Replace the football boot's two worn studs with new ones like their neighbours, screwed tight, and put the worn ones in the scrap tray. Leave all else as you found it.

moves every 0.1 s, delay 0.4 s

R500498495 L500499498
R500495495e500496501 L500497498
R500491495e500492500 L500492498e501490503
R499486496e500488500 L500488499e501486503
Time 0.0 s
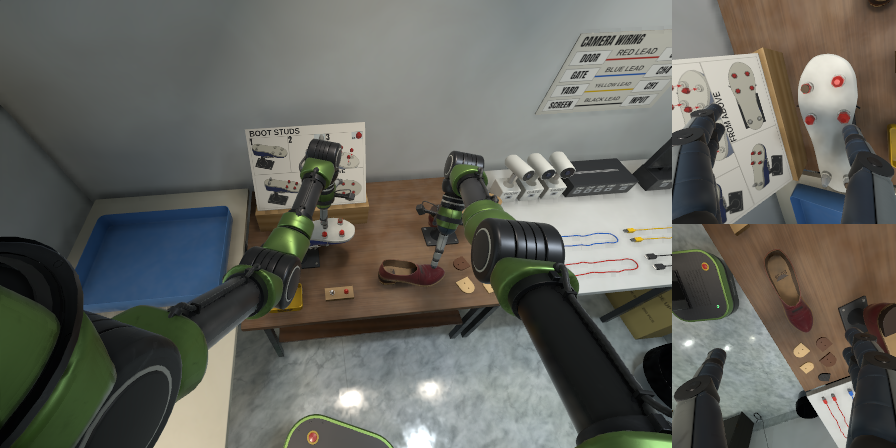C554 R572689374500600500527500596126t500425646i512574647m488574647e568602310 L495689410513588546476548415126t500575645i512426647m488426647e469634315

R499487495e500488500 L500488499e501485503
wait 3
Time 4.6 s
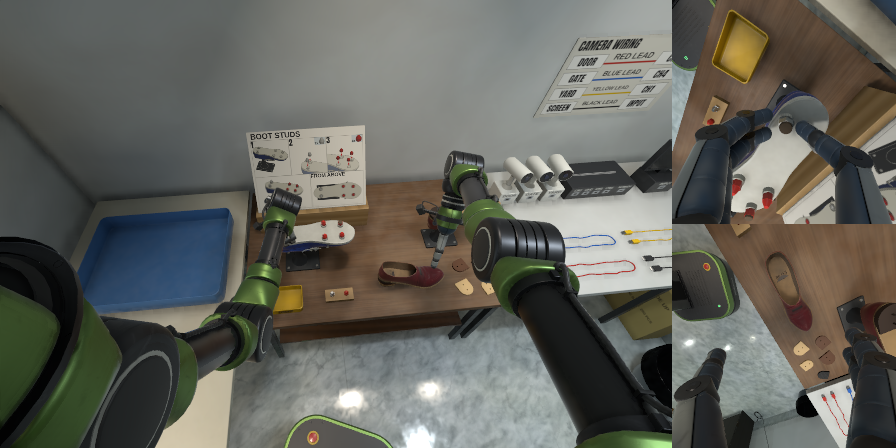C554 R572689374500600499527501596126t500425646i512574647m488574647e568602310 L457714394502600498445503583025t500522646i512480646m488480646e456650294

L501500499500498500500i500505500m500505500
Lt500496498i500501499m500501499
Lt500486495i500507497m500507497
L500500499500498500500t500477490i500514494m500513494
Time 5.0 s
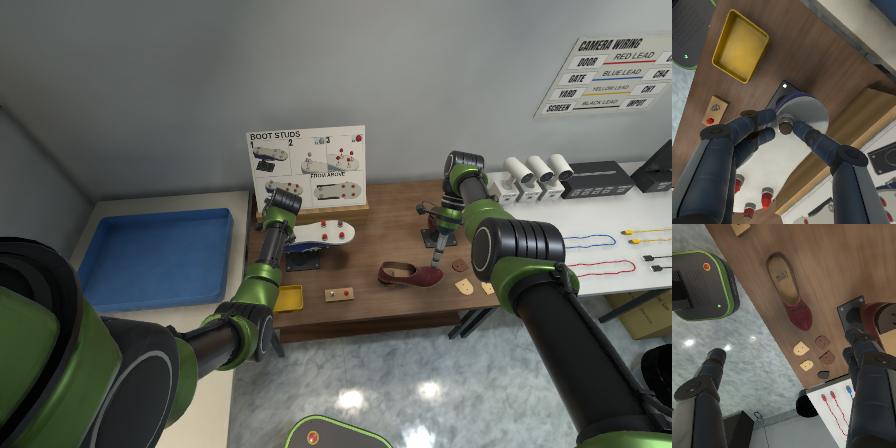C554 R573689374500600499527501596126t500425646i512574647m488574647e568602310 L457714394502600498443503582017t500518646i512484646m488484646e456650294

L501500498500486500500t500471484i500519491m500519491
L501500497500473500500t500474485i500513493m500516492
L502499496499463499500t500476487i500511495m500516493
L502499496499457499500t500478489i500510496m500515494
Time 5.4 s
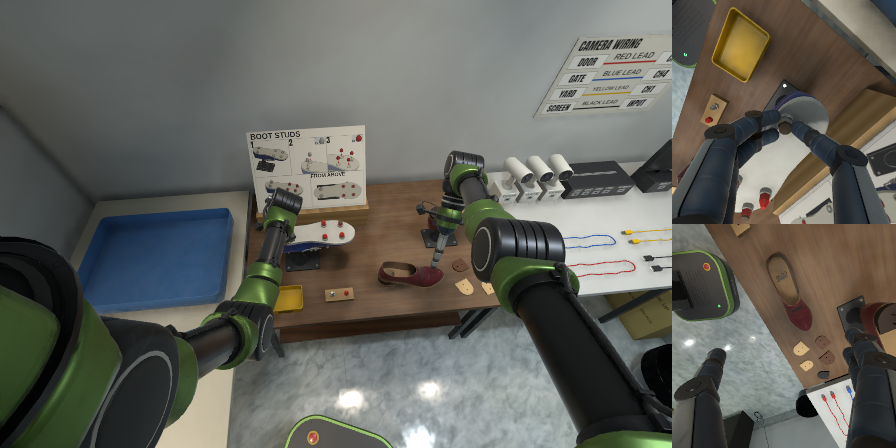C554 R573689374500600499527501596126t500425646i512574647m488574647e568602310 L457714394502600498442503582009t500515645i512490645m488489645e456649294

L503499496499448498500i500509496
L503500496499438498500t500479489
L502500497499431498500t500480490i500508496m500513494
L502500498499427498500i500507497m500512495
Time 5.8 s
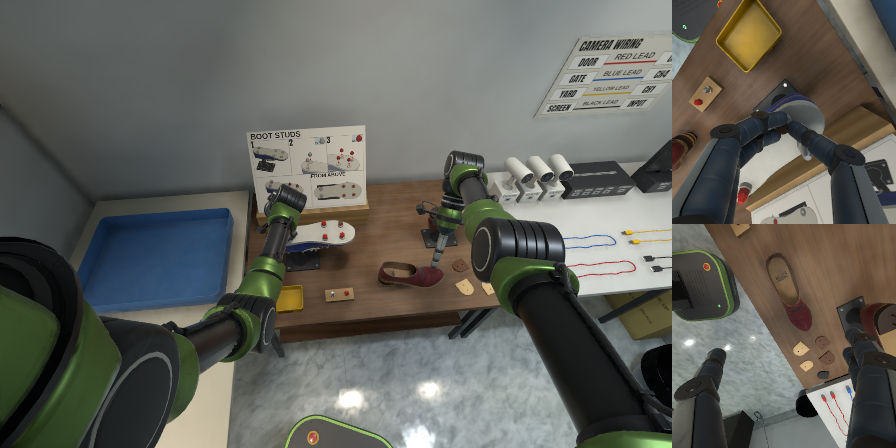C554 R573689374500600499527501596126t500425646i512574647m488574647e568602310 L457714394503600498422504562002t500512644i512495643m488490644e458648297

L502500498499426499500t500481491
L501499499499426500500m500511495
L501499499499426500500i500506497
L501499500499427501500t500482491
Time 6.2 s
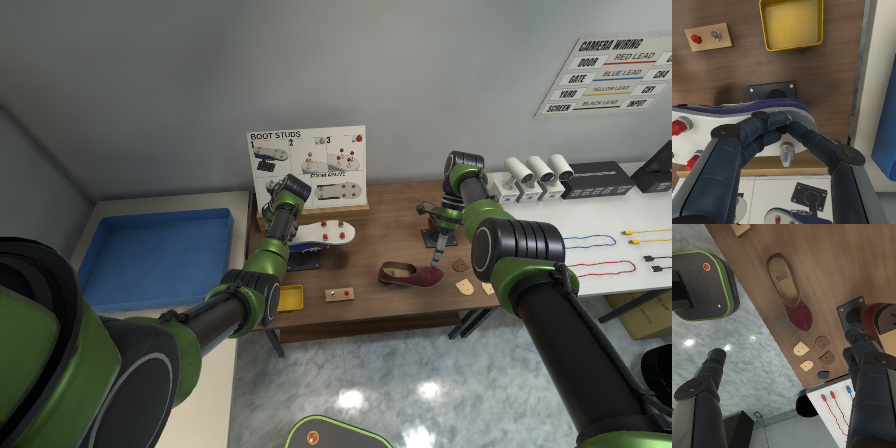C554 R573689374500600499527501596126t500425646i512574647m488574647e568602310 L457714394507600501400507499002t500512644i512495643m488491645e459642308

L500499500499426500500t500482492
L500499499499426500500
L499499499500426500500t500480490i500507497
L498499499500426500500
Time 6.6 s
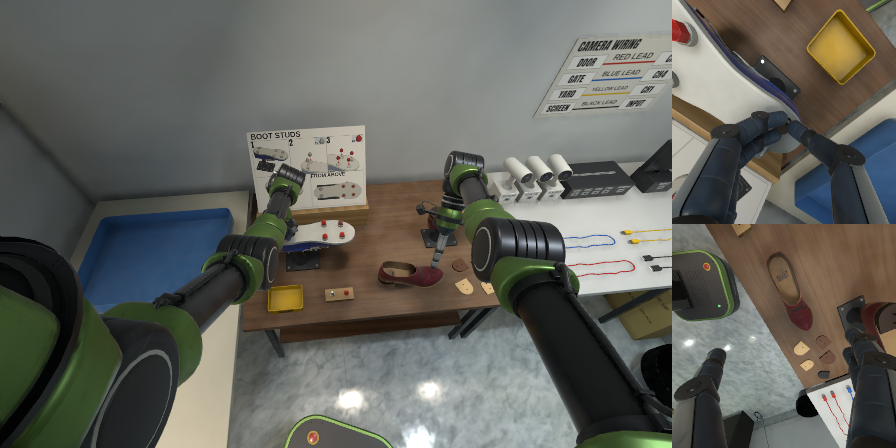C554 R573689374500600500527500596126t500425646i512574647m488574647e568602311 L457714395506600506426508433002t500512644i512495643m488490645e459631321

L498499499500426500500
L497499499500426499500
L497499499500426499500
L497500499500426498500
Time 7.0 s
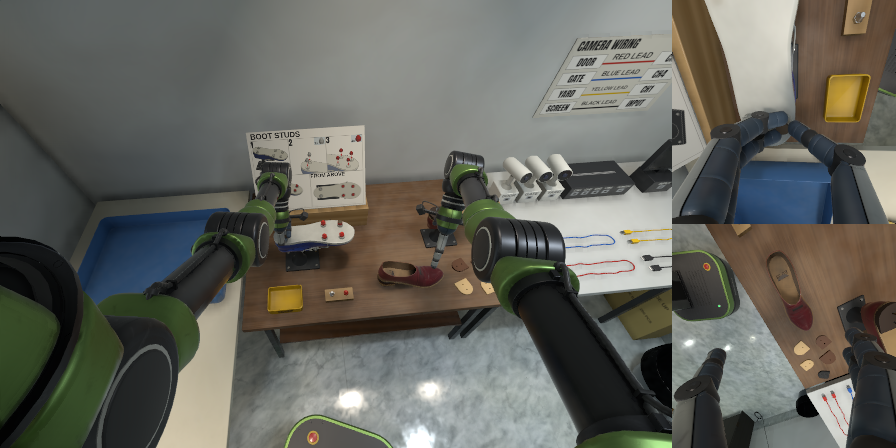C554 R572689374500600499527501596126t500425646i512574647m488574647e568602311 L457714395499600508509508401003t500513644i512495643m488491644e454622329

L497500498500426498500
L496500497500425497500
L496500496500425496500
L496500495500425496500
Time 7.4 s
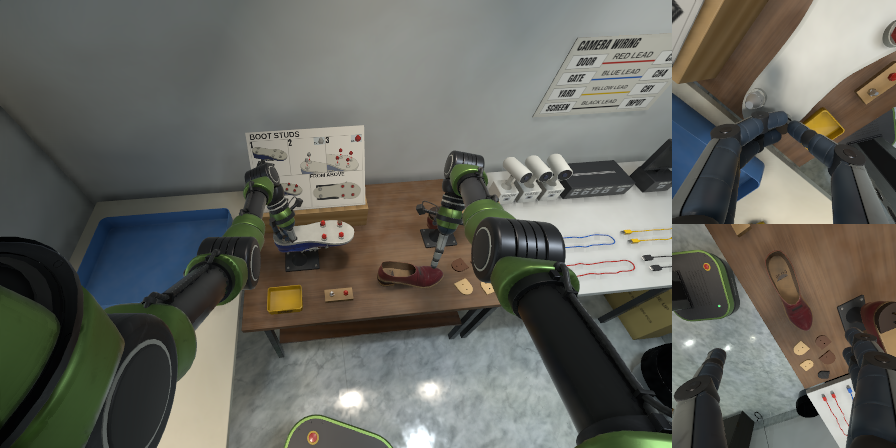C554 R572689374500600499527501596126t500425646i512574647m488574647e567602310 L457714395493600505579508439002t500512644i512495643m488491644e449631320

L496500495501426496500
L497501494502430497500
L498501494502449498500
hold
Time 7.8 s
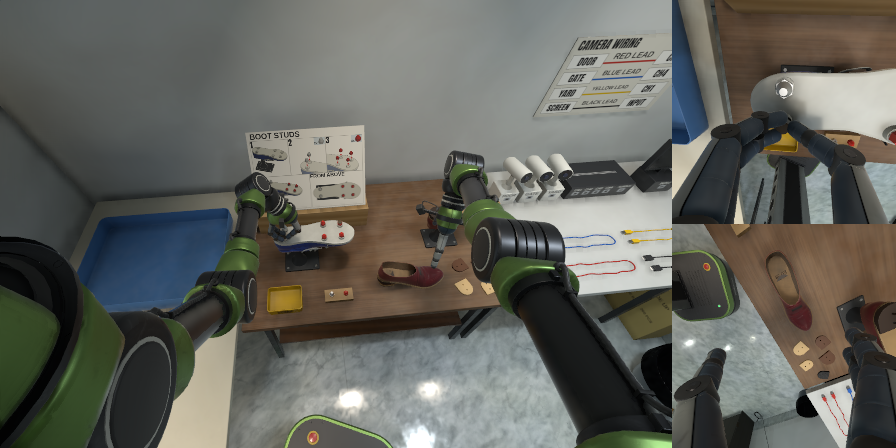C554 R572689374500600499527501596126t500425646i512574647m488574647e567602310 L456714395494600499598506517002t500512644i512495643m488491644e448642307

L499501495501488499500
hold
hold
Lt500481491
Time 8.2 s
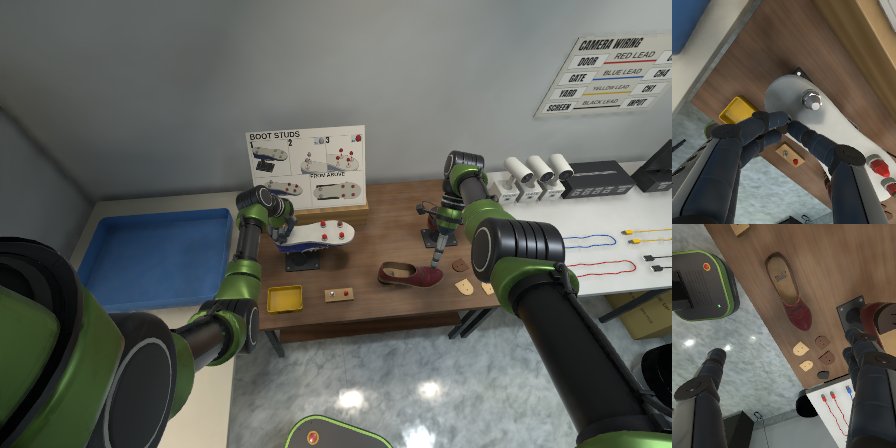C554 R572689374500600499527501596126t500425646i512574647m488574647e568602309 L456714394498600498565503576002t500512644i512495643m488491644e449649295

Lt500490496i500504498m500506498
L498500494499500500500t500501500i500501500m500501500
Lt500501500i500498500m500498500
Lt500502499i500496500m500496500
Lt500501499i500494500m500495500
Lt500505500i500487502m500491501
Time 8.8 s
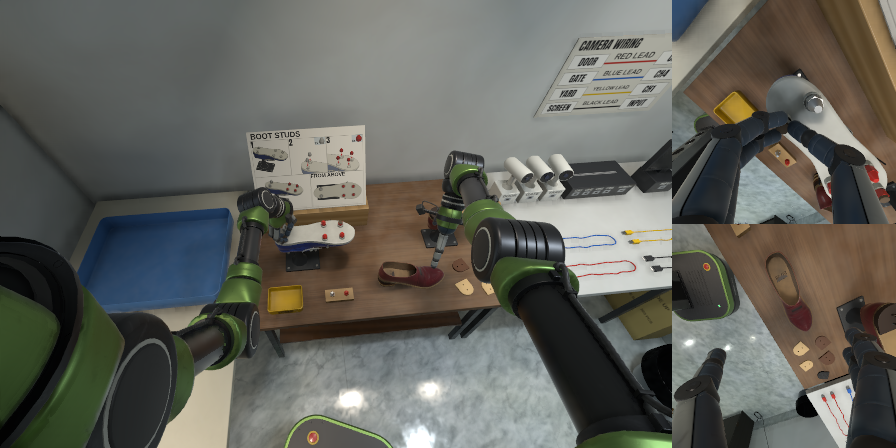C554 R572689374500600499527501596126t500425646i512574647m488574647e568602309 L457714395499600499560502580002t500513644i512495643m488491644e450649294

Lt500506501i500487503m500491502
Lt500507501i500489503m500493502
Lt500504501m500495501
Lt500500501i500497501
